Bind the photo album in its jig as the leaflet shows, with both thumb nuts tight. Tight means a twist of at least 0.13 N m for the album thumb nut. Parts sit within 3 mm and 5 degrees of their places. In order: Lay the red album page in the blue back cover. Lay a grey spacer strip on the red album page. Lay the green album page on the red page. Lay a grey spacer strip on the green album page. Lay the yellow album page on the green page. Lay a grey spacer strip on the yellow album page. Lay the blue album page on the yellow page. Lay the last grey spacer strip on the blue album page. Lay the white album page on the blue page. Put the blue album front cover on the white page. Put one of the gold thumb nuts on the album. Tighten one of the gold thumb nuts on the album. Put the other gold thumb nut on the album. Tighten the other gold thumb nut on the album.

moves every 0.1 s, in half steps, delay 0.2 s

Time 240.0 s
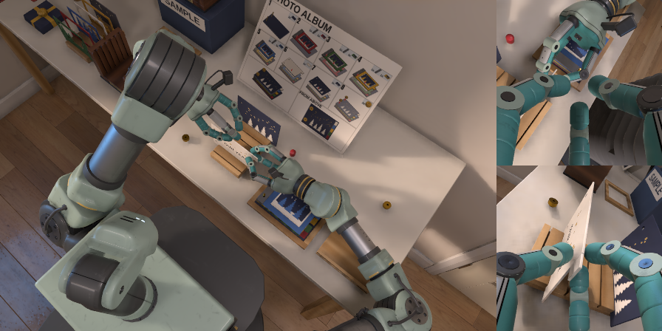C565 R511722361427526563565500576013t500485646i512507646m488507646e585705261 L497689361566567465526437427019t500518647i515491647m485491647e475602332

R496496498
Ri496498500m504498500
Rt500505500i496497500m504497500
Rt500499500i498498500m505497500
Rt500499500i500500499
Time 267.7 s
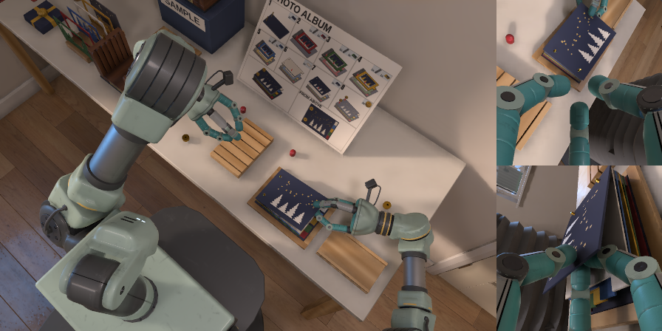C565 R553731329407518532517598493011t500485646i510508646m490507646e586712244 L498689361566567465526437427019t500518647i515491647m485491647e475602331

Ri502500500
R498498499499500497500
R499498497494500493500i501499500
R502498494489500489500m499500500
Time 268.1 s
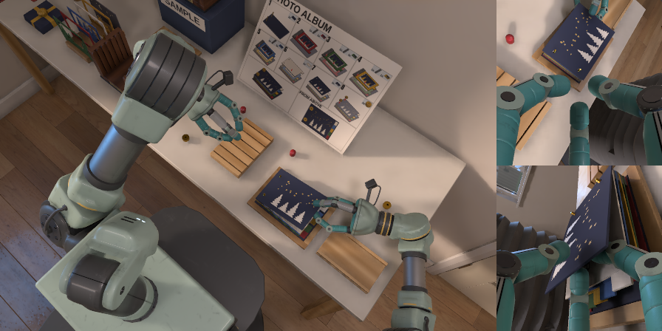C565 R553731329407518532517598493019t500482647i515510646m485509647e586712244 L498689361566567465526437427019t500518647i515491647m485491647e475602331

R506498490486500486500
R512498487485500483500
R515498485484500481500
R519496480484500481500
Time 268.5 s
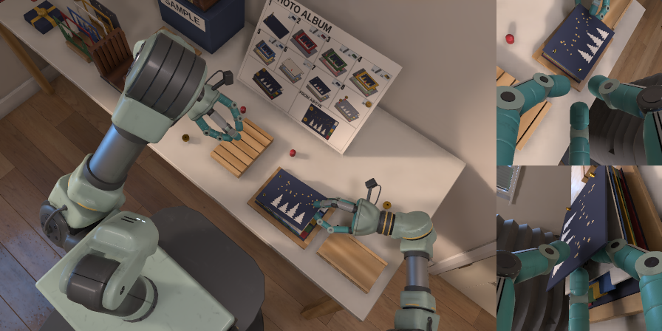C565 R554732328409526531523596487020t500482647i515509646m484509647e588709243 L498689361566567465526437427019t500518647i515491647m485491647e475602331

R522492477484500481500
R522494479485500483500
R515494485
hold
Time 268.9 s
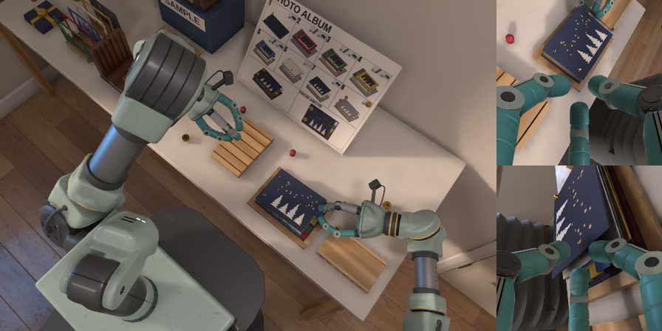C565 R558732325412538528533592479020t500482647i516509646m484509647e590704241 L498689361566567465526437427019t500518647i515491647m485491647e475602331

hold
hold
R506488500501494492500
R516480498501490481500
R526472500502484473500
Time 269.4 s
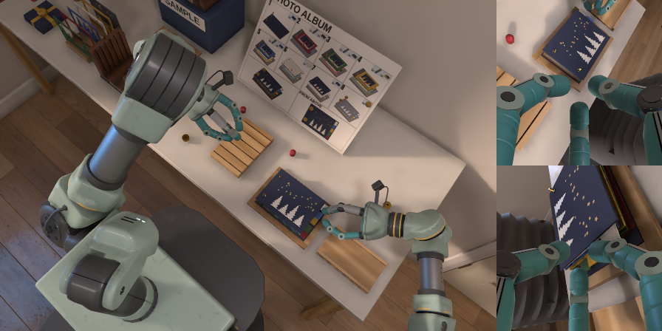C565 R559732324413541527535591477020t500482647i516509646m484509647e591702241 L498689361566567465526437427019t500518647i515491647m485491647e475602332

R532472502503482467500
R537472504502480464500
R541474506503480462500t500498500i502501500m498501500
R545478507503478462500
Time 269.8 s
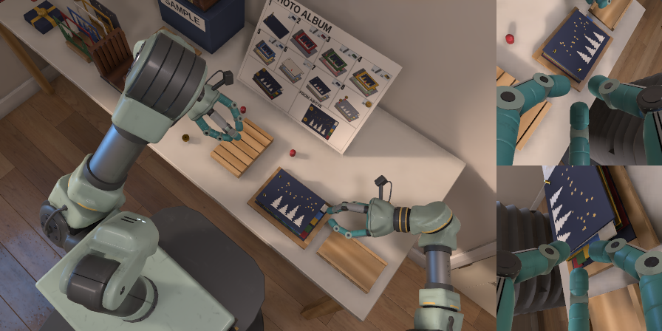C565 R564729324418553521550585482020t500482647i516509646m484509647e592694245 L498689361566567465526437427019t500518647i515491647m485491647e475602332

R547480511503478462500t500496500i503502500m497502500
R549482512502478464500
R550484514502480464500t500496500i503502500m497502500
R550488514503480462500
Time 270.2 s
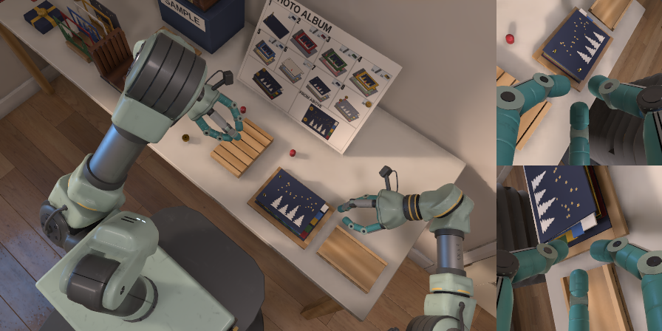C565 R572726325428569512568573490025t500479647i518510646m482510647e593685251 L498689361566567465526437427019t500518647i515491647m485491647e475602331

R550490516503480462500t500496500i504502500m497502500
R552492515503480462500
R551494517503480462500t500497500i504502500m497502500
R551498517503480462500t500498500
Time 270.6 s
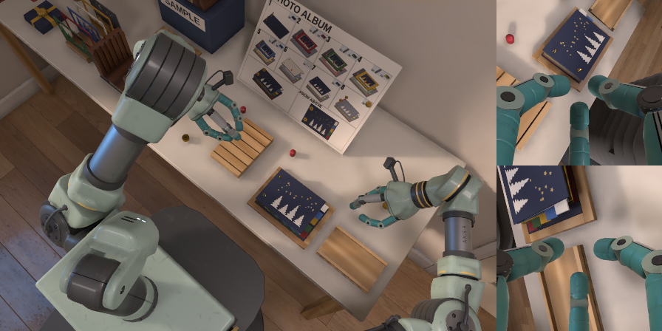C565 R581725327443582506582557499033t500475647i521512646m479512647e593677257 L498689361566567465526437427019t500518647i515491647m485491647e475602331

R549502518503478462500m498501500
R548506515503478462500
R545508516503478462500
R541512515504480463500
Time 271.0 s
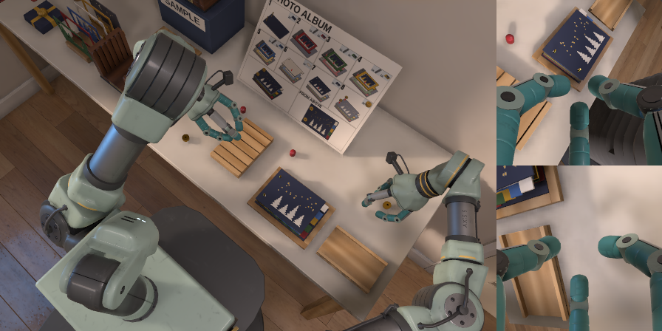C565 R590726330460592502591539510039t500473647i524514646m477514647e591671262 L498689361566567465526437427019t500518647i515491647m485491647e475602331

R539514516504480465500
R533518515504480465500
R529522514502480464500
R525524512503482467500
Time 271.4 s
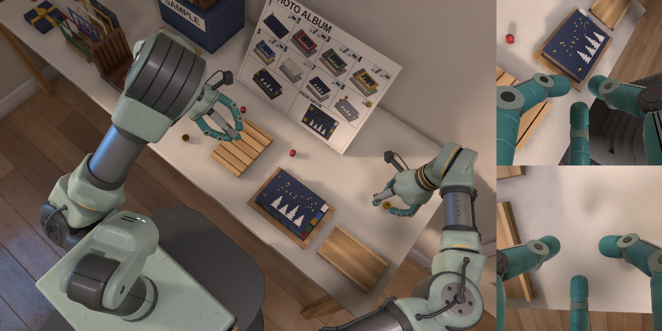C565 R598728333480598500596520522039t500473647i524514646m476514647e590669265 L498689361566567465526437427019t500518647i515491647m485491647e475602331

R520526510501484470500
R512518507501490481500
hold
hold
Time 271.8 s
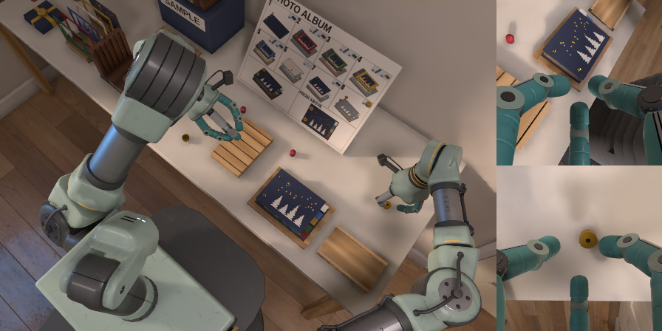C565 R603733335497600500595503532039t500473647i524514646m476514647e590669266 L497689361566567465526437427019t500518647i515491647m485491647e475602331

hold
hold
R498500499
R498504499
R498510499
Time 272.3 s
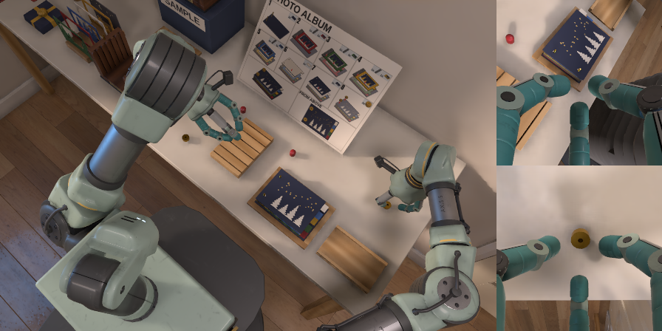C565 R604734335500600500594500533039t500473647i524514646m476514647e590670266 L498689361566567465526437427019t500518647i515491647m485491647e475602331

R498512499
R498512499
R498510499
R498510499
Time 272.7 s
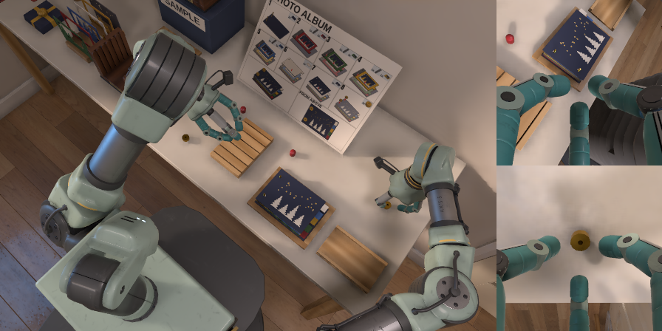C565 R604736335500600500594500533039t500473647i524514646m476514647e590671266 L498689361566567465526437427019t500518647i515491647m485491647e475602331

R498512499
R498512499
R498512499
R498512499
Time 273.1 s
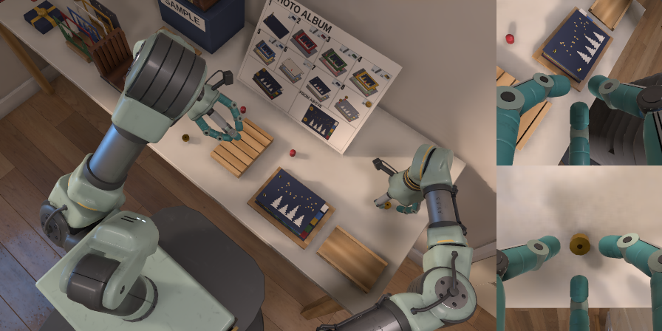C565 R604738335500600500594500533039t500473647i524514646m476514647e590672266 L498689361566567465526437427019t500518647i515491647m485491647e475602331

R496512498
R496512498
R496510498
R498510499
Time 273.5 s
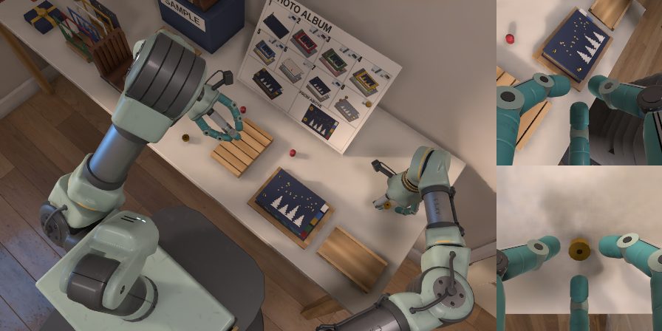C565 R604740335500600500594500533039t500473647i524514646m476514647e590674266 L498689361566567465526437427019t500518647i515491647m485491647e475602331

R498510499
R498510499
R498508499
R498506499
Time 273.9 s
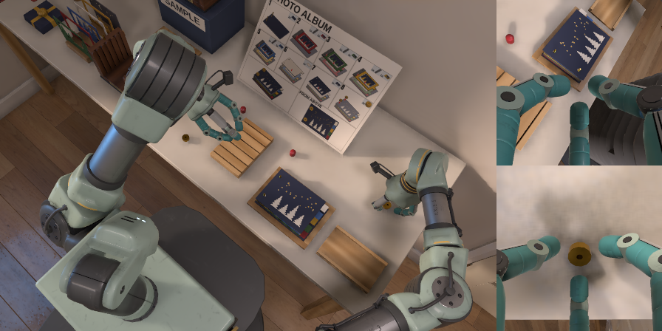C565 R604743335500600500594500533039t500473647i524514646m476514647e590675267 L498689361566567465526437427019t500518647i515491647m485491647e475602331

R498504499
R496502498
R498502499
hold
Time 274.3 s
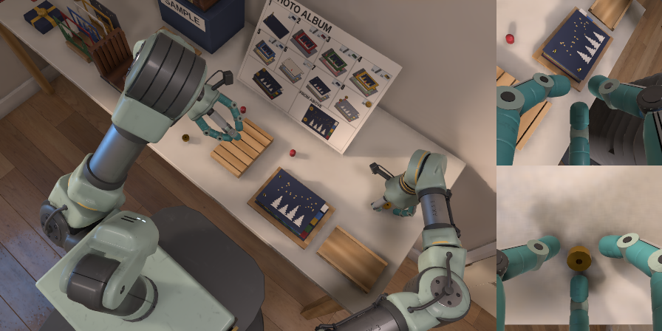C565 R604744335500600500594500533039t500473647i524514646m476514647e589676267 L498689361566567465526437427019t500518647i515491647m485491647e475602331

R498496499
hold
hold
hold
hold
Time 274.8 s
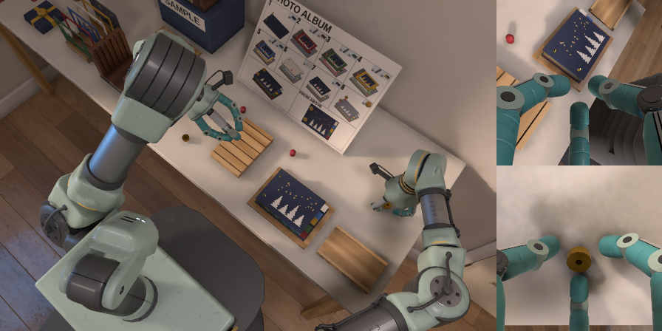C565 R604744335500600500594500533039t500473647i524514646m476514646e589676267 L498689361566567465526437427019t500518647i515491647m485491647e475602331

hold
Rt500504500i498499500m503499500
Rt500505500i496498500m504498500
R496498498t500505500m504498500
Rt500505500i496498500m504497500
Rt500505500i496498500m504497500
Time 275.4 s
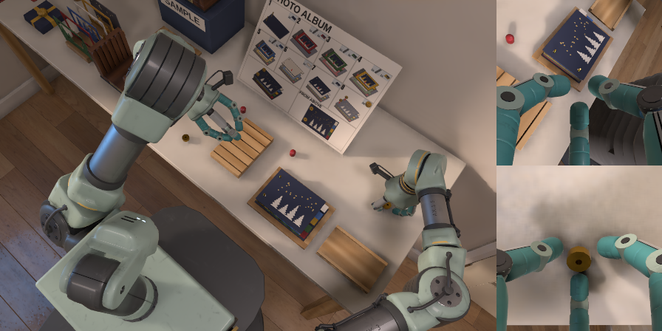C565 R604744335500600500594500533032t500477647i521512646m479512647e589676267 L498689361566567465526437427019t500518647i515491647m485491647e475602331

Rt500505500i496498500m504498500
Rt500505500i496498500m504498500
Rt500505500i496498500m504498500
Rt500505500i496497500m504498500
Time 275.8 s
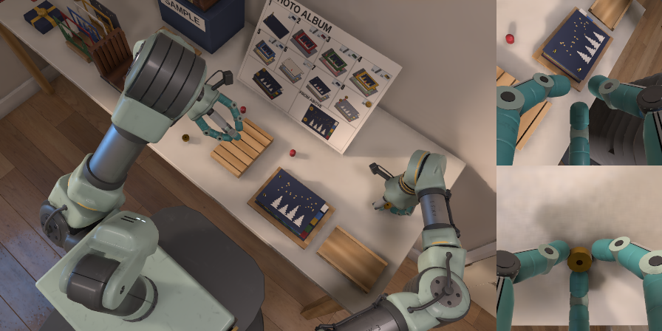C565 R604744335500600500594500533021t500483647i517510646m483510647e589676267 L497689361566567465526437427019t500518647i515491647m485491647e475602331

Rt500501500i496497500m504497500
Rt500504498i496497498m505497498
Rt500508495i491494494m510494494
Rt500512494i486492492m514492492
Rm513493492
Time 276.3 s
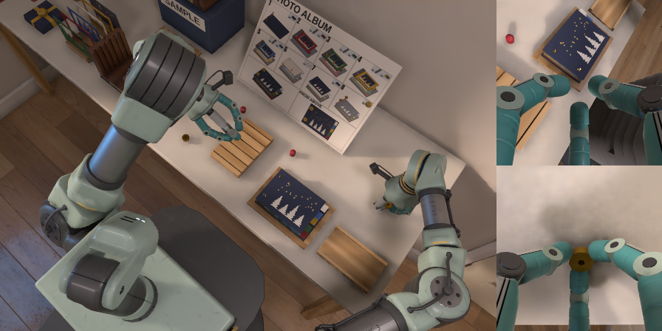C565 R604744335500600500594500533017t500485647i515509647m485508647e589676267 L497689361566567465526437427019t500518647i515491647m485491647e475602331

Rt500510495
R498494499
R498488499
R498480499
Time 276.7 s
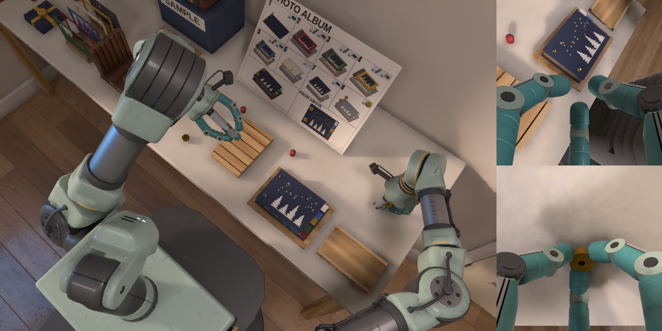C565 R604744335500600500594500533015t500486646i515509646m486507646e589676267 L498689361566567465526437427019t500518647i515491647m485491647e475602331

R497474501
R494466500500498500500
R487454501500496500500
R475444503500490500500
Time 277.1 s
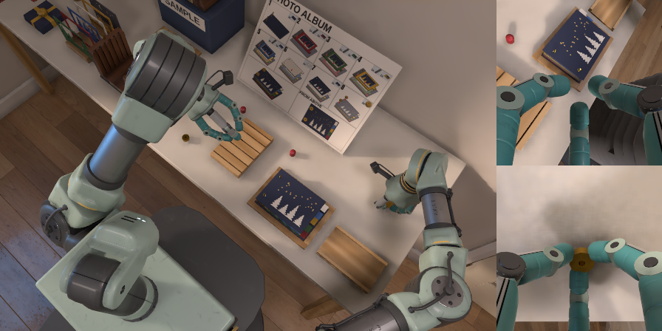C565 R604742335500600500594500533015t500486646i515509646m487507646e590674267 L498689361566567465526437427019t500518647i515491647m485491647e475602331

R460440507501484498500
R444446510500478500500
R427450514500474500500
R415456517500472500500m512495494
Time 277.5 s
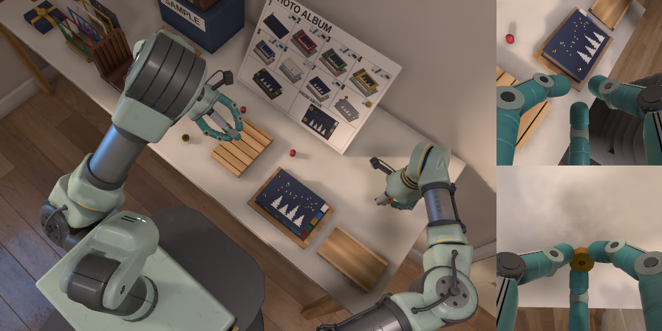C565 R601734336500600500592500538015t500486646i515509646m487507646e590668266 L498689361566567465526437427019t500518647i515491647m485491647e475602331

R406460520500470500500
R400466522500470500500
R396472522500472500500
R391476523500472500500
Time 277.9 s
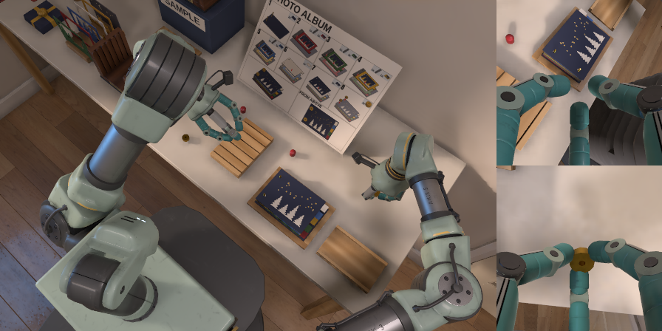C565 R587727339500600500585499553015t500486646i515509646m487508646e588664269 L498689361566567465526437427019t500518647i515491647m485491647e475602331

R390480522500472500500
R389482524500472500500e474496548
R391488523499472502500
R393492523499472502500
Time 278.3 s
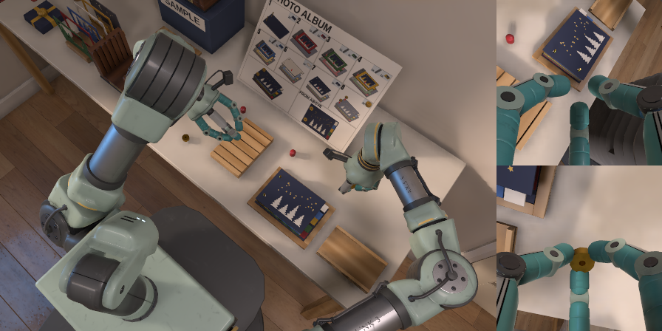C565 R570723343501600501575499566015t500486646i515509646m487508646e585662275 L497689361566567465526437427019t500518647i515491647m485491647e475602331

R398494521500470500500
R404496519500470500500i486492492
R411500517500472500500
R418502516500472500500
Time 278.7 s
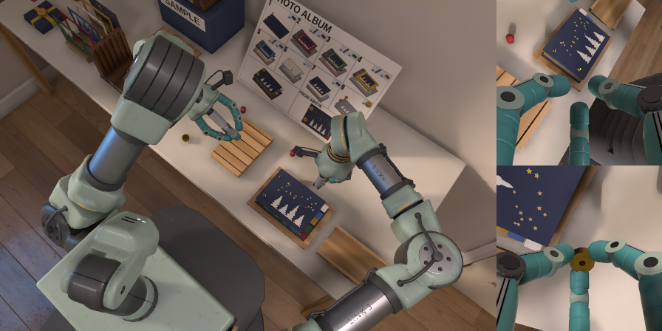C565 R553722347500600500564500577015t500486646i515509646m487508646e580661283 L497689361566567465526437427019t500518647i515491647m485491647e474602331

R424506516500472500500
R432508513500472500500
R441508513500472500500e475514535
R449508509502472501500
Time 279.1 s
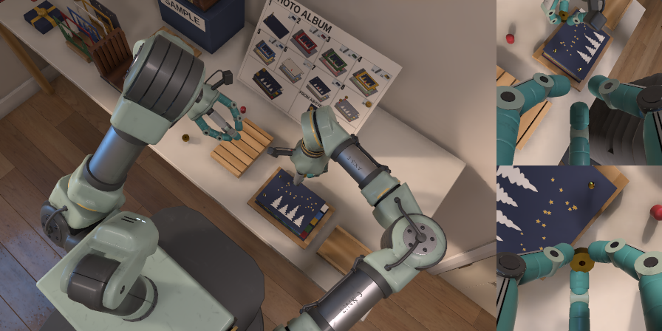C565 R540723350501600500551500586015t500486646i515509646m487508646e575661290 L497689361566567465526437427019t500518647i515491647m485491647e474602331

R458508509502472501500
R465510507500472500500
R472508504500472500500
R480506502500478500500
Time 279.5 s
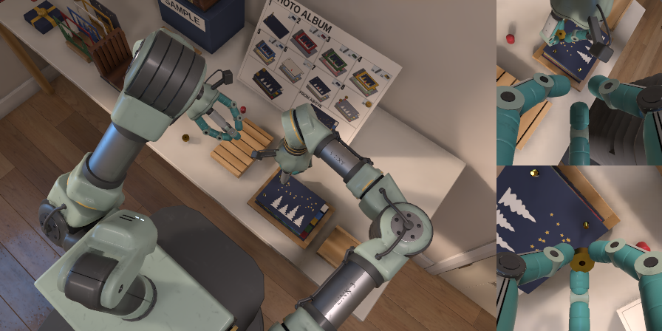C565 R532725352500600501537499593015t500486646i515509646m487508646e572663294 L497689361566567465526437427019t500518647i515491647m485491647e475602332

R487504501500486500500
R492504499
R496502498
hold
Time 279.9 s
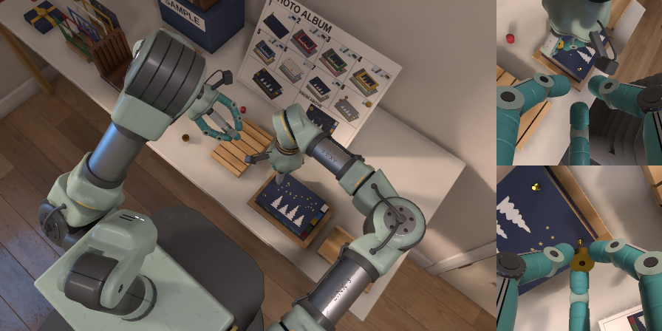C565 R529726353500600500525500597015t500486646i515509646m487508646e570663296 L497689361566567465526437427019t500518647i515491647m485491647e475602332

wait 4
R502496496
hold
hold
hold
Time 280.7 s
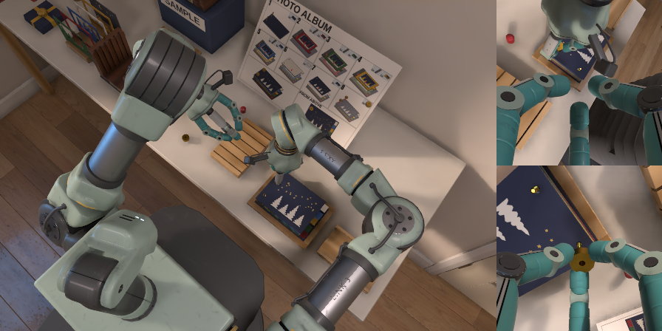C565 R529727353500600500525500597015t500486646i515509646m487508646e570663296 L497689361566567465526437427019t500518647i515491647m485491647e475602332

hold
R499500497t501509496i485493492
R501502498
R501506498
R502510496
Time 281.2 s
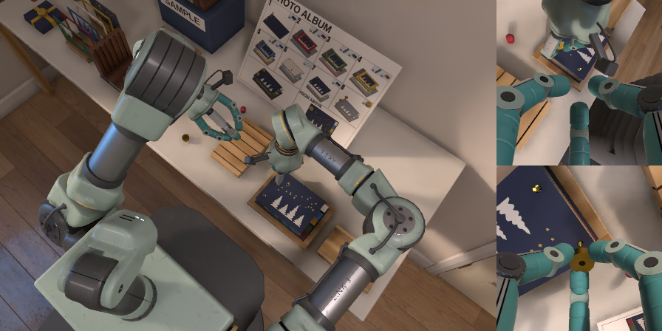C565 R529727352500600500525500597015t500486646i515509646m487508646e570663296 L497689361566567465526437427019t500518647i515491647m485491647e475602332

R502510496
R502510496
R501508498
R501506498
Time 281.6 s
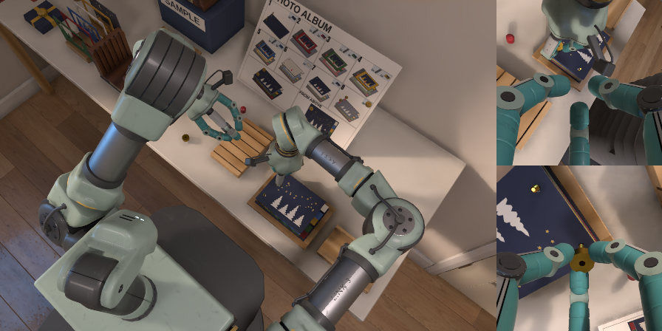C565 R529729352500600500525500597015t500486646i515509646m487508646e571664296 L497689361566567465526437427019t500518647i515491647m485491647e475602332

hold
hold
Rt501509496i485492491
R499498497
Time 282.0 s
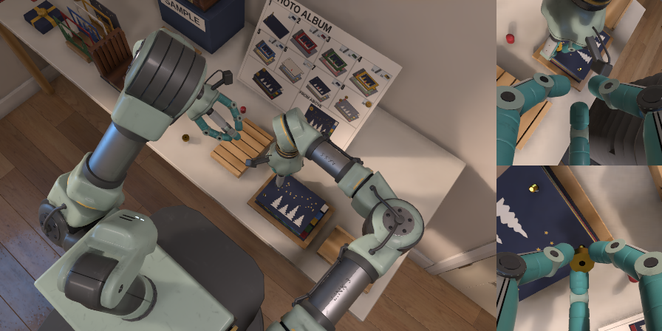C565 R530730352500600500525500597015t500486646i515509646m487508646e571665296 L497689361566567465526437427019t500518647i515491647m485491647e475602332

hold
hold
R499498497
R499500497
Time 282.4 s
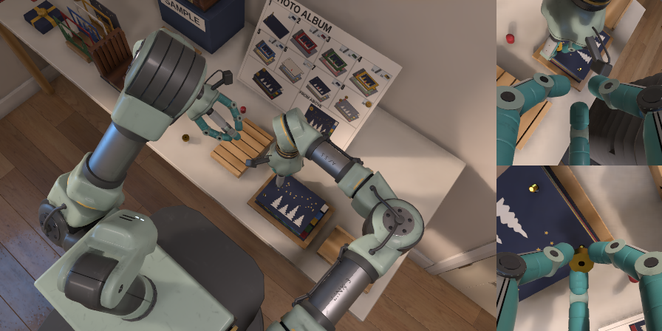C565 R530730352500600500525500597015t500486646i514509646m486508646e571665296 L497689361566567465526437427019t500518647i515491647m485491647e475602332

hold
R499502497
hold
R499502497
R499502497
R499502497
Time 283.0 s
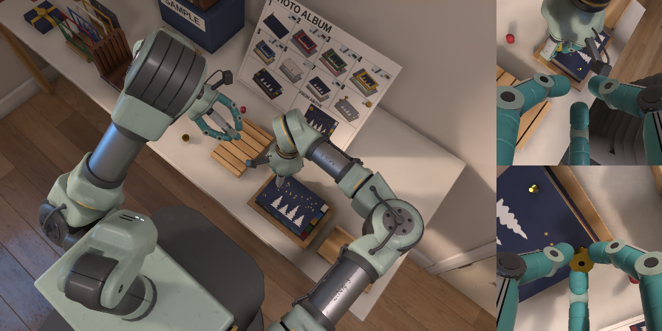C565 R530731352500600500525500597015t500486646i514509646m486508646e571665296 L497689361566567465526437427019t500518647i515491647m485491647e475602332

R499502497t501509495i486491492m512496494
R499502497
R499502497
R500502500
